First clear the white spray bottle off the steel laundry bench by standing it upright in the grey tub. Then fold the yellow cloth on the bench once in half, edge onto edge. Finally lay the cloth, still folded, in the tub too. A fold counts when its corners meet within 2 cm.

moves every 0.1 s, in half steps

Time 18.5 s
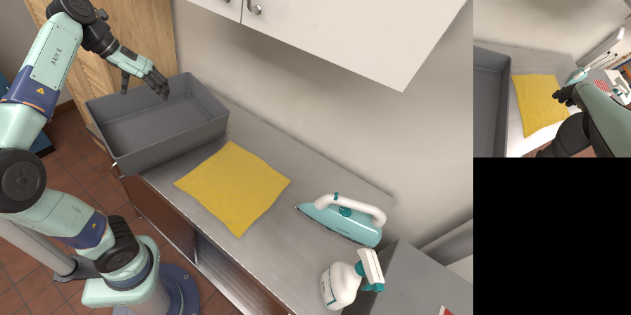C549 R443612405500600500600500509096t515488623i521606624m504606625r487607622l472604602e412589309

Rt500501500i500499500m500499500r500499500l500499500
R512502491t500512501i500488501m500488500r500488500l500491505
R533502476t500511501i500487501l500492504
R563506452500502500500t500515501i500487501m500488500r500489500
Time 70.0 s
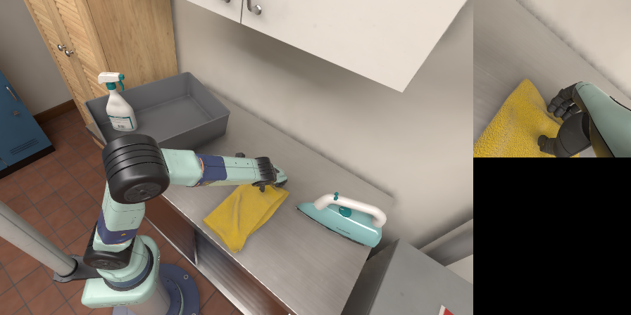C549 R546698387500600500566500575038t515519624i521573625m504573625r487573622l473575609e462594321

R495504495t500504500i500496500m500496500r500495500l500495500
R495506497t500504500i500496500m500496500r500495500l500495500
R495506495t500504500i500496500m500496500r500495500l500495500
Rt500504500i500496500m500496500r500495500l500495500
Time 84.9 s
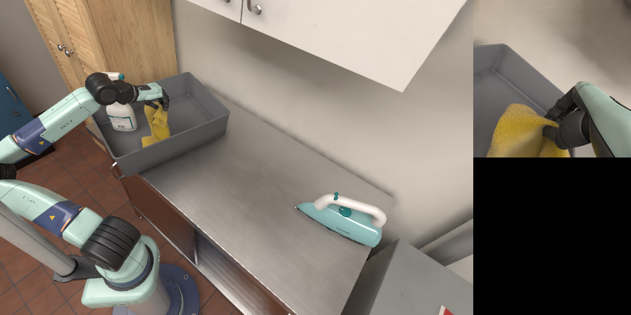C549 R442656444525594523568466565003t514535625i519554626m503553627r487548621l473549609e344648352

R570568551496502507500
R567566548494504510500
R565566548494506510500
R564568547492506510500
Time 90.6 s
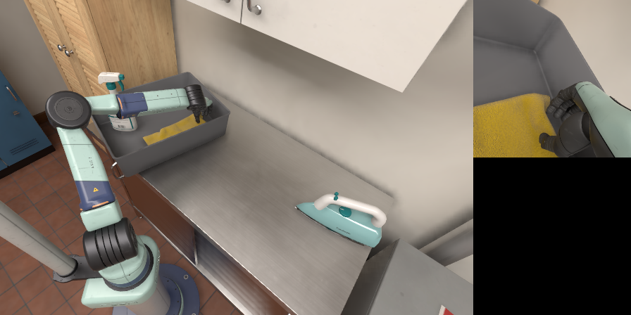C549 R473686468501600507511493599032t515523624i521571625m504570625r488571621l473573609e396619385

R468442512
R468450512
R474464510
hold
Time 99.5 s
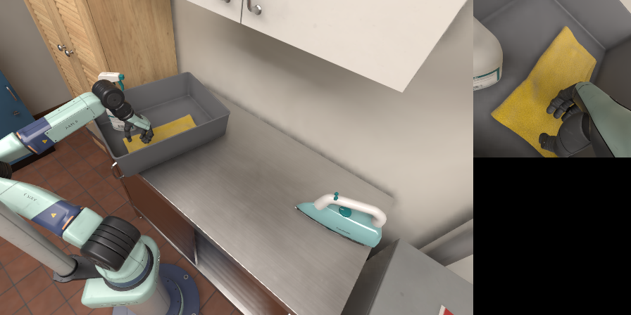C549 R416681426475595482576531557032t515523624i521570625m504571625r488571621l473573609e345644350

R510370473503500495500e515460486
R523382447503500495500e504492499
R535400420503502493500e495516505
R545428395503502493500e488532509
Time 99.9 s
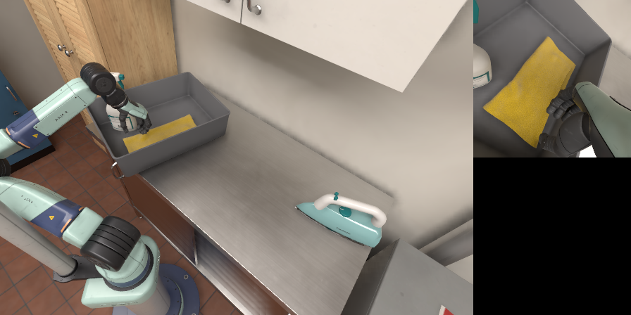C549 R419665420478596484577528557032t515523624i521570625m504571625r488571621l473573609e346641348

R549452384e487532505
R545472393501500498500e490530509
R535484414501500498500e493520506
R524492445e497512505
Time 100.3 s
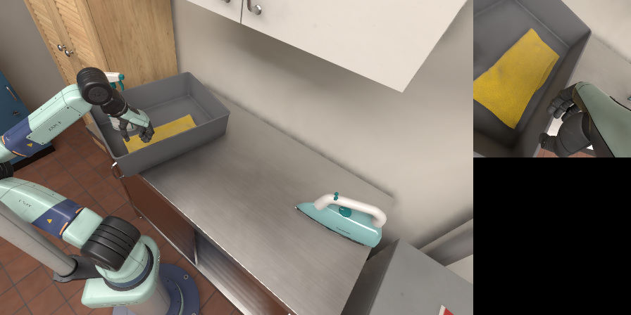C549 R427658402480597486578525557032t515523624i521570625m504571625r488571621l473573609e344645349

hold
hold
hold
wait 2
R502500524503494497500
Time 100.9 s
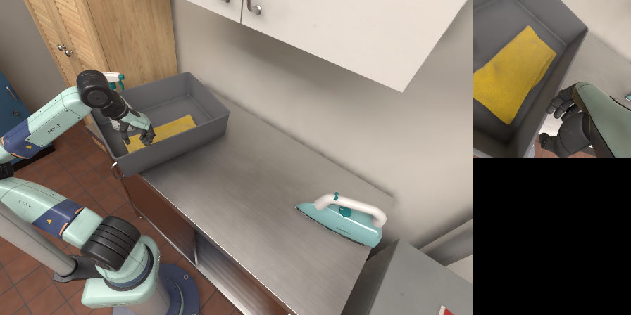C549 R428658400480597485578525557032t515523624i521570625m504571625r488571621l473573609e344646350

R506502552505486495500
R510508588510474491500e513486520
R514516614514466489500e519484528
R520534627518460488500e518488531
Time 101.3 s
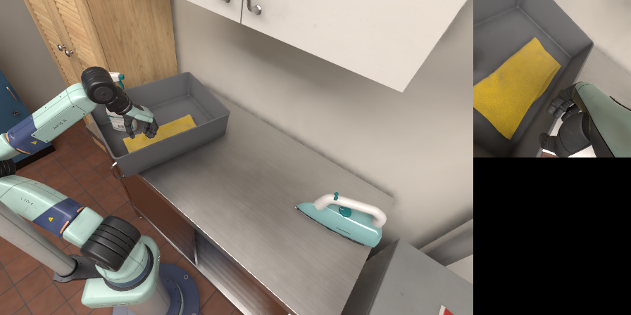C549 R429658408484598486574521564032t515523624i521570625m504571625r488571621l473573609e345644352

R524550628520456487500e518490533
R530572618520456487500e518494533
R533588607519456485500e516498533
R535600595519458485500e516500531
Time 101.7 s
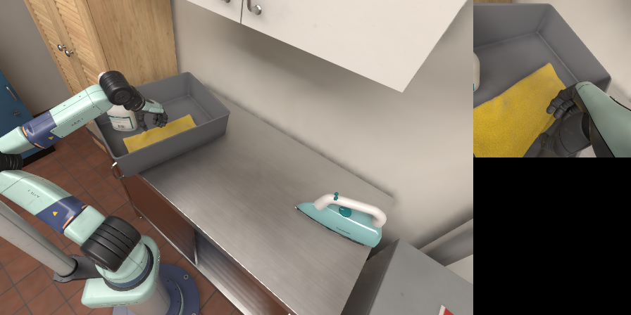C549 R434668430494600494556509583032t515523624i521570625m504571625r488571621l473573609e349642357

R534604582518460488500e516500533
R527596563514470491500
R521586546511478493500
R515574529
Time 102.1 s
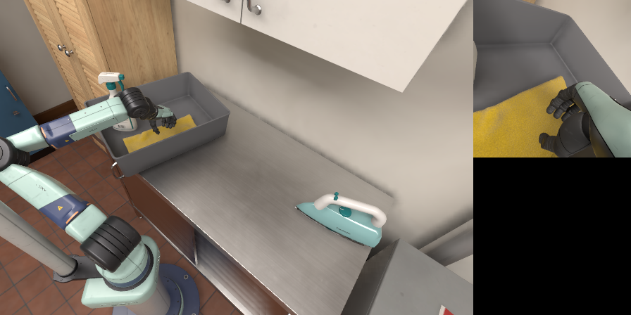C549 R438683441500600501540499592032t515523624i521570625m504571625r488571621l473573609e351642362

R510570518505494497500
R507564511e497522515
R506558507
R503540503
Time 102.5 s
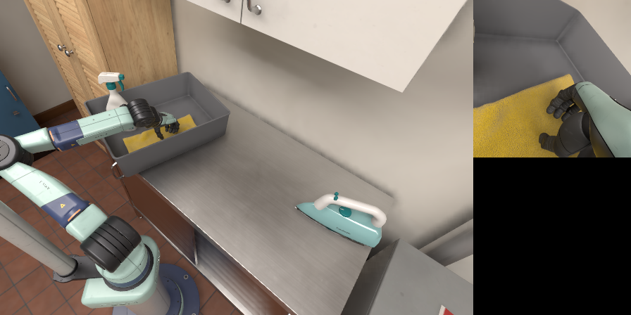C549 R440692444501600503537497593032t515523624i521570625m504571625r488571621l473573609e351645365

hold
R500508500
hold
R500502500
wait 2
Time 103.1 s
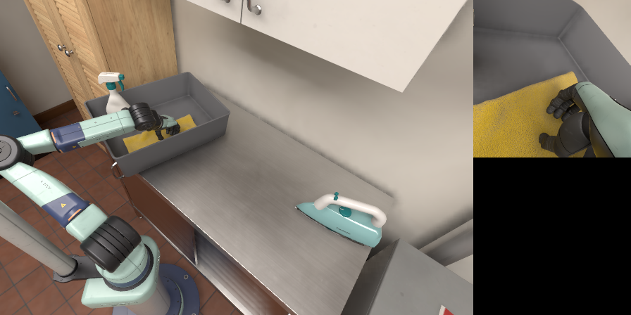C549 R440696444501600503537497593032t515523624i521570625m504571625r488571621l473573609e351646365

Rm500499500
R497502507
R496502517
R494502528t501501500
R494502534t501501500
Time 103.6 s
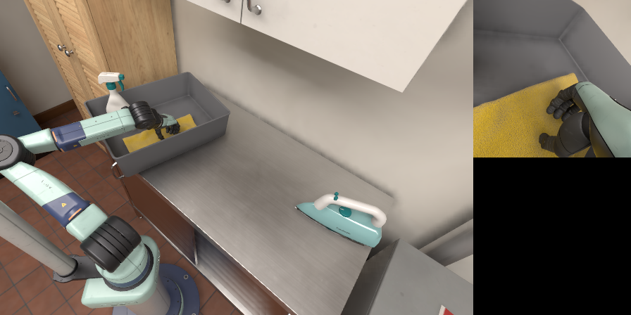C549 R439696447501600503537497593031t515523624i521570625m504570625r488571621l473573609e351646366

R501502539m500501500
R513502538
R528502539
R535502537
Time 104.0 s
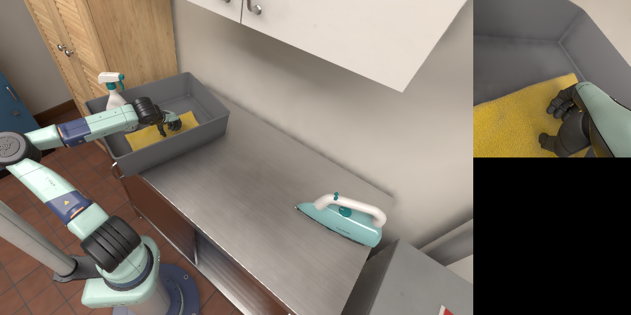C549 R441696453501600503537497593032t515523624i521570625m504570625r488571621l473573609e354646370

R541502536
R540502532
R533502525i500501500
R522500515
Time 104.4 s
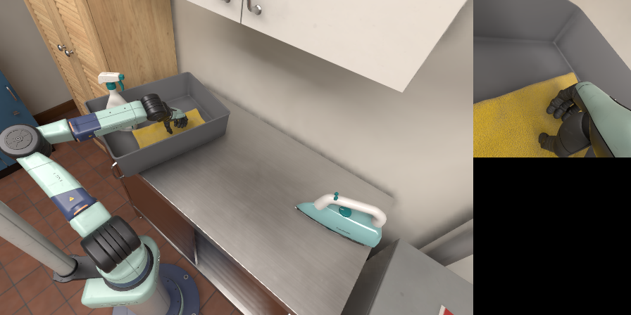C549 R446696457501600503537497593032t515523624i521570625m504570625r488571621l473573609e359645376

Rm500501501
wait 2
R500502500
Rt499501500m500501500
Re513456485
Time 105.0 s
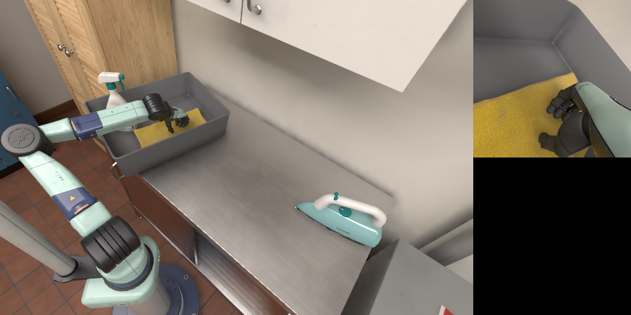C549 R448696458501600503537497593032t515523624i521571625m504571626r488571621l473573609e360645377

Re531408466
Re554368450
R500502500i500499500e569360445
Re581366444
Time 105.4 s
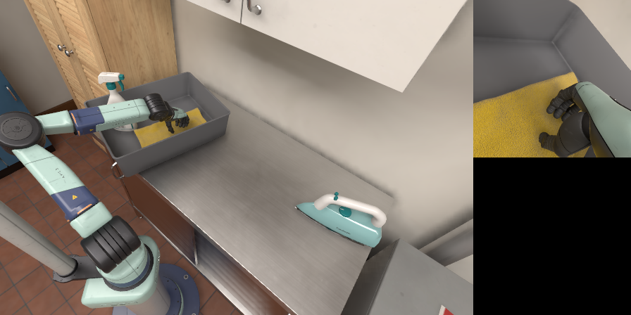C549 R448696458501600503537497593032t515524624i521571625m504571626r488571621l473573609e366629371

Re589378448
Re593392451
Rt499500500e595406457
Rm500500499e594420462
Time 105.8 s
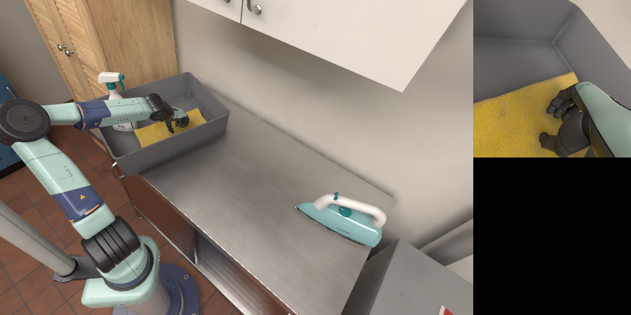C549 R448696458501600503537497593031t515524624i521570625m504571625r488571621l473573609e380611363

R500502500e593432466
Rt499499500e588444471
R500502500500500500500e582452475
Rm500500501e577460478
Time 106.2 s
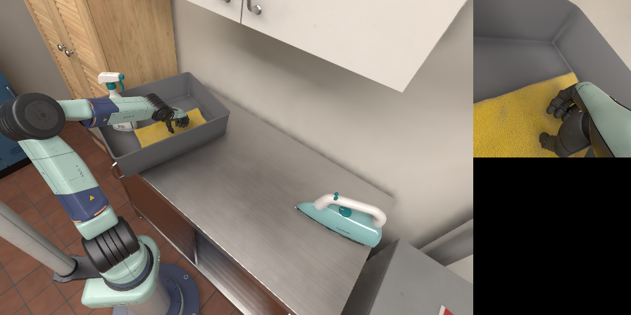C549 R448696458501600503537497593031t515524624i521570625m504571624r488571621l473573609e394601358

Rt500499500e572468481
Re568472484
Re562478485
Ri500500501e561480488
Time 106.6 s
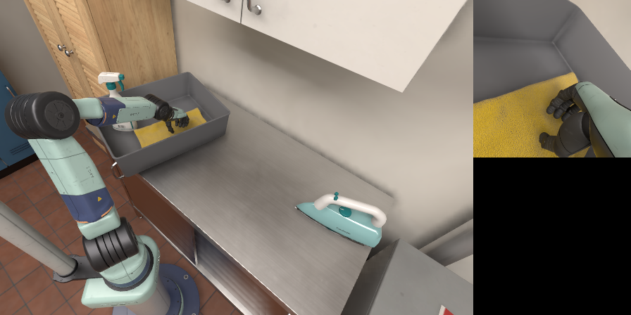C549 R448696458501600503537497593031t515524624i521570625m504570625r488571621l473573609e405597355

Re557484489
Rt500499500m499500500e547488491
Ri499501500
hold
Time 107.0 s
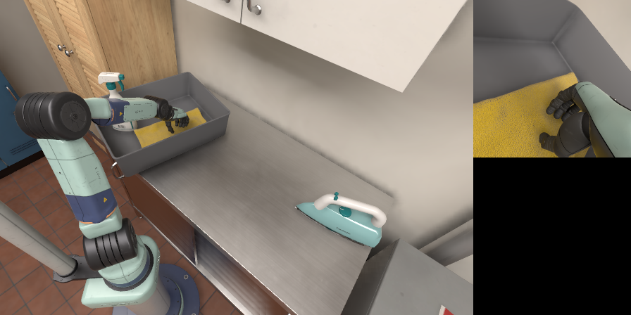C549 R448696458501600503537497593031t515524624i521570626m503570625r488571621l473573609e412594354

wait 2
Ri501501499m501500500
hold
R502496500498502500500t501494500i501505499m501504500r500504500l500504500
R500474500498508499500t501493500i500506500m500505500
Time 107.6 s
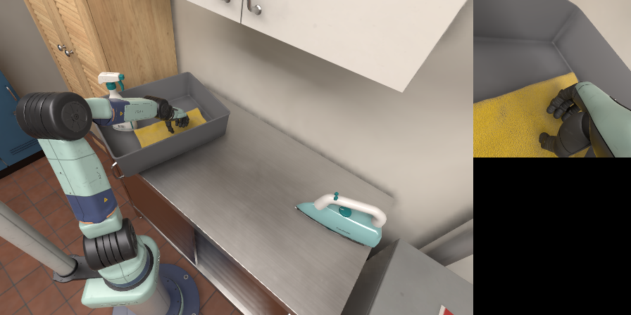C549 R448696458501600503537497593033t515523624i521571625m504571625r488572621l473573609e413594353

R496448491497516497500m500505500e449502477
R484426469497526495500i500501500e428498449
R474416440497534495500t500501500i500499500m500500501e428492420
R461424413497538495500m500499500e456482391
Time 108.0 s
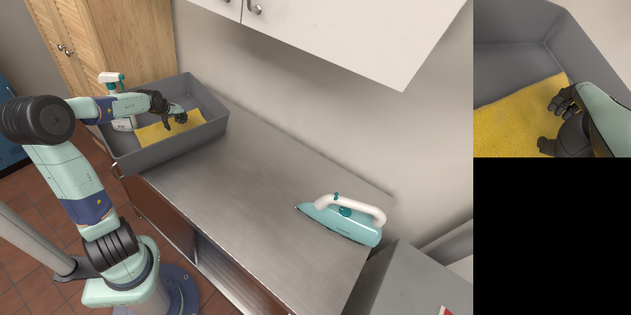C549 R446687454503600501547498588043t516517624i521575625m504576625r488575621l473577609e404594347

R453438394497538495500e494474376
R452458392495534495500t499501500e517476381
R454470400495532495500e527480397
R458482407494528493500
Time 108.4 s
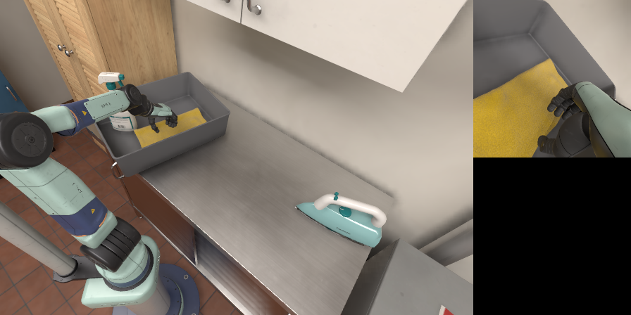C549 R439678438506600499563498578040t515519624i521575625m504574625r488575621l473577609e404590329

R454490410494528493500
R448498410495528495500e485502429
R447504416495526495500e478506440
R452508427497524497500e482506451
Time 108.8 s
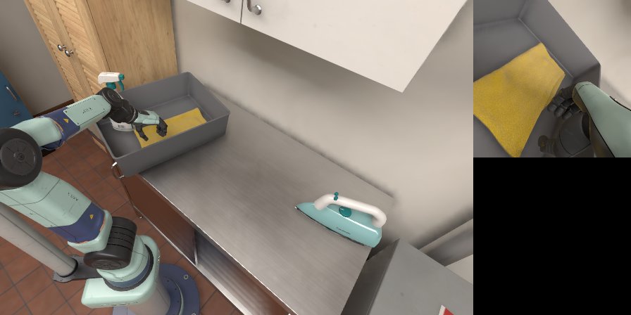C549 R433677426508600496572497569040t515519624i521575625m504574625r488575621l473577609e404590318

R465510449497516497500e497502468
R481508470498510499500
R491504486
hold
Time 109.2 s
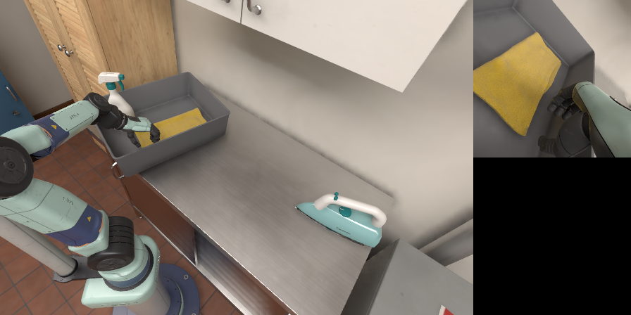C549 R427679418509599494578497562040t515519624i521575625m504574625r488575621l473577609e404590313

hold
hold
hold
Re528494504
Re551488509
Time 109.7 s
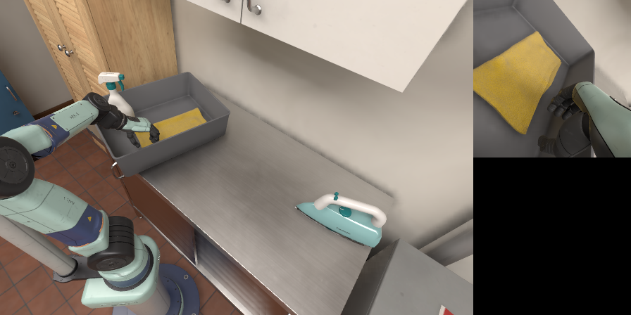C549 R427679418509599494578497562040t515519624i521575625m504574625r488575621l473577609e404590313

Re571486512
Re575486513
Re569490515
Re559492513
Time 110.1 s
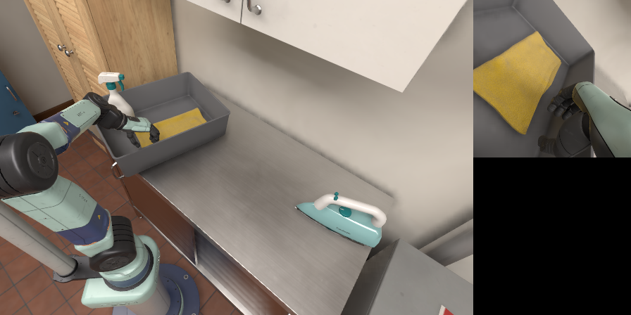C549 R427678418509599494578497562040t515519624i521575625m504574625r488575621l473577609e415588315

Re548496511
hold
Re529498508
R502506501500504498500
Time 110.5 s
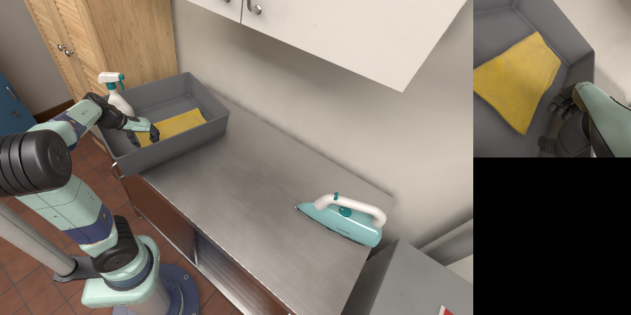C549 R427679418509599494578497562040t515519624i521575625m504574625r488575621l473577609e421587317

R510524508498510499500
R516544517495518495500e602506595
R522562522493524496500e620516626
R520568522494524493500
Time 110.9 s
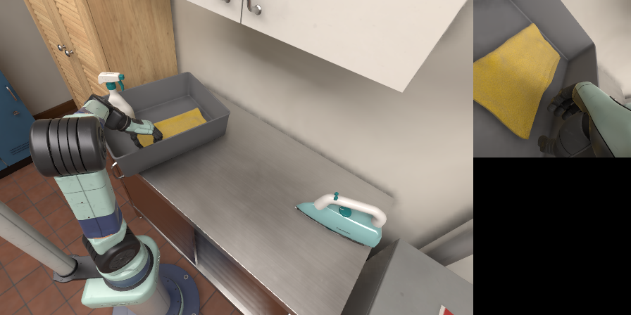C549 R430685420510599490584497555040t515519624i521575625m504574625r488575621l473577609e434588327

R516566517495518495500
R511560510
R505552505
R500544502
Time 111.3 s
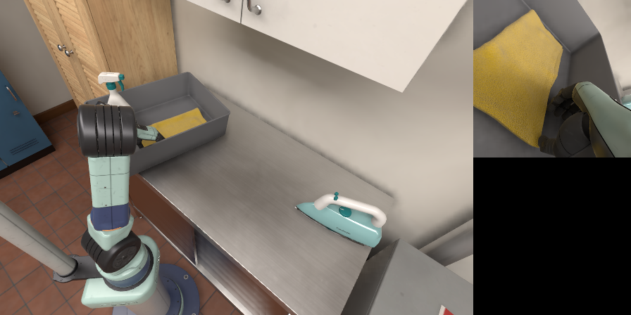C549 R431694422511599488587496550040t515519624i521575625m504574625r488575621l473577609e444591342

R500530502
hold
hold
hold
R500492500500498500500
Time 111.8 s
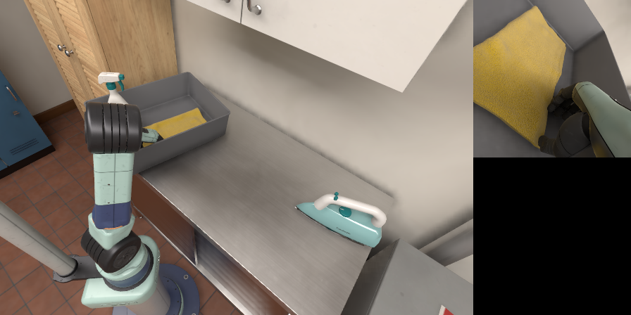C549 R431697422511599488587496550040t514519624i521575625m504574625r488575621l473577609e445592345

R499486502500492502500i500499501
R497486503499486502500t501500501
R497492505499482502500
R497504503499484502500
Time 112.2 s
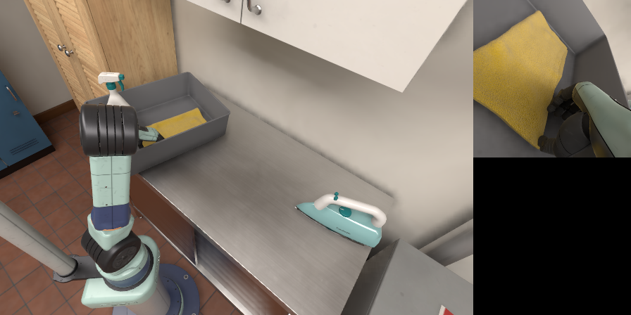C549 R431695422511599488584498554040t515519625i521574626m504574625r488575621l473577609e444591342

R500512502
Rt500500499
R500508500
Ri500501499
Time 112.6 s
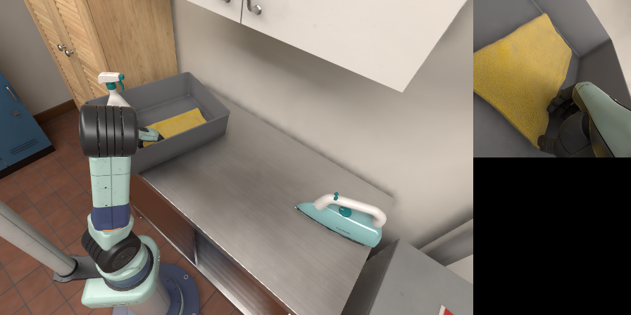C549 R431696423510599488581498558039t515519625i521574626m504574625r488575621l473577609e445591342

hold
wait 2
R502502501t500504500i500497500m500495500r500495500l500496500
R505504503
R507504504m500495500l500496500
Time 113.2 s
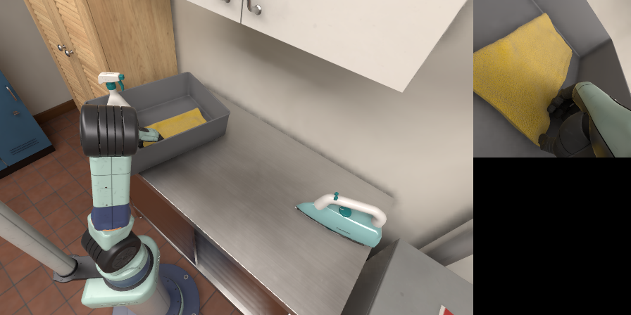C549 R431697423511599488581498558035t515521624i521573625m504571625r488572621l473574609e445591342

R507504504t500503500i500497500m500495500r500495500l500496500
R507504504t500503500i500497500m500495500l500496500
R507504504i500497501m500495500r500496500l500495500
R507504504t500503500i500498501m500495500r500495500l500495500
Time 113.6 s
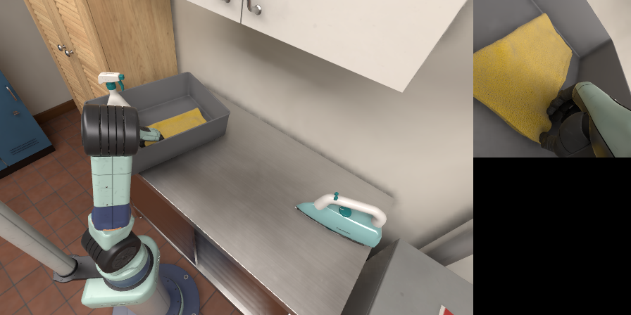C549 R432697424511599488581498558026t515524624i521568625m504565625r488566621l473568609e445592343

R509504504t500504501i500497501m500495500l500495500
R509504504t500504500i500496500m500495500r500495500l500495500
R509504504t500504500i500496500m500495500r500495500l500495500
R507504504t500506500i500496500m500495500l500495500
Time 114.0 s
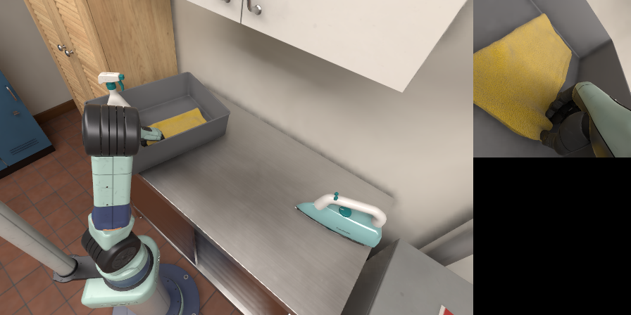C549 R433697424510599488581498558017t515528624i521562625m504559625r488560621l473562609e446592343

R508504506i500497501m500495500r500495500l500495500
R508504506t500505500i500497501m500495500r500495500l500495500
R510504506t500506500i501496501m500495500r500495500l500495500
Rt501506500i501495500m500495500r500495500l500494500
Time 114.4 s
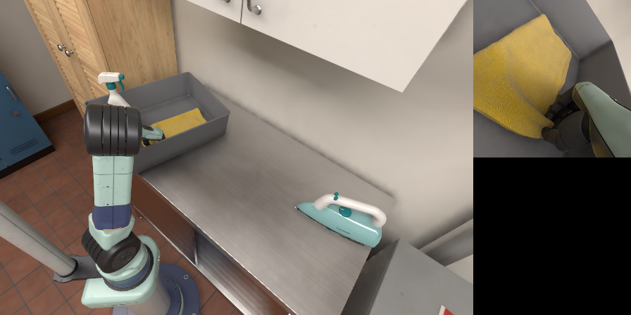C549 R434697425510599488581498558007t514533625i520557625m504553626r487555622l473557609e446592343

Rt501506500i501495500m500494500r500495500l500494500
Rt500507499i500495500m500494499r500495500l500494500
Ri500495500r500495500
Rt501509498i499497499
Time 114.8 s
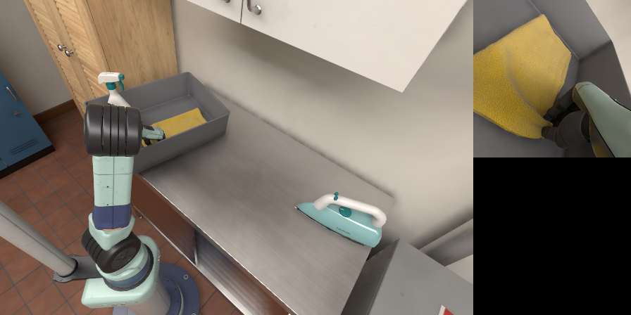C549 R435697425510599488581498558001t515534626i521552626m504549626r487549622l473550610e446592343

Rt502522493i499491496m501494497
Rt504532486i498485493m501491495
Rt504535484i499483492m501490494
hold
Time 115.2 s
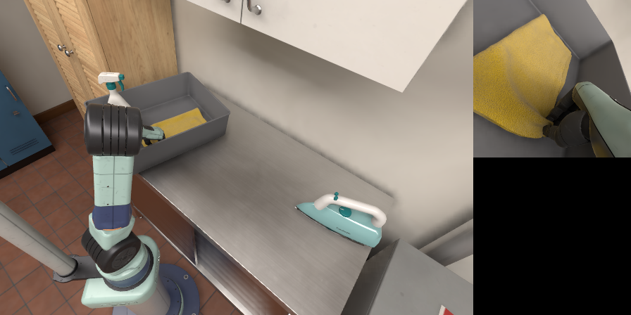C549 R435697425510599488581498558000t513537625i516553625m504548626r487547622l473549610e446592343

Rm501490495
hold
R502502500
R500492502500494502500
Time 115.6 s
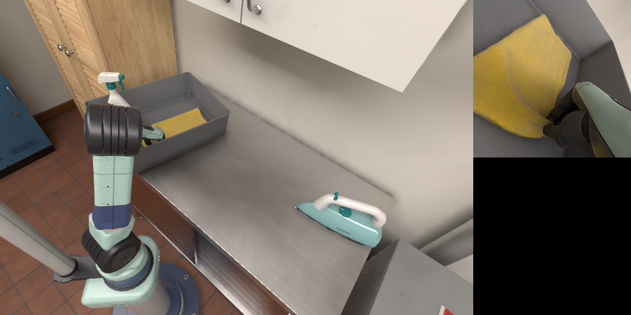C549 R435697425510599488581498558000t513537625i517553625m502547625r487547622l473549610e446592343

R501478506503486503500
R500462510506478507500
R500448516508472508500
R499442521509468510500
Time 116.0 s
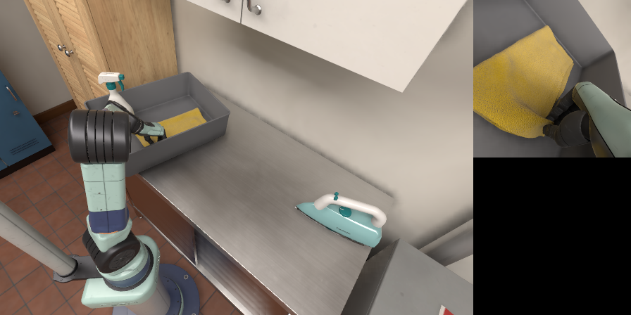C549 R435691427508599492574500567000t514538625i517553626m502547625r487547622l473549610e443590336

R498438527509464510500
R499436531511464510500
R500438533511464510500
R499446529510468508500
